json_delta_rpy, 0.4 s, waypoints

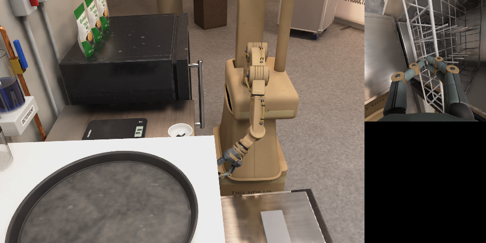R 472 -200 496, 30 -67 -68, -13 -73 67, 3, tips 0 -9 122, 10 8 123, -10 8 123. Camera 1398 -267 1413, -82 -5 -57, -2 100 -6

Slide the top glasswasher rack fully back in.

{"arm": {"position": {"x": 0.8, "y": -98.1, "z": 1.3}, "rotation": {"roll": -0.7, "pitch": 0.1, "yaw": -0.6}, "grip": 0.04, "thumb": {"thumb_x": 0.0, "thumb_y": -0.8, "thumb_z": 0.7}, "index": {"index_x": 0.0, "index_y": 0.2, "index_z": 0.5}, "middle": {"middle_x": 0.0, "middle_y": 3.1, "middle_z": 0.0}}}
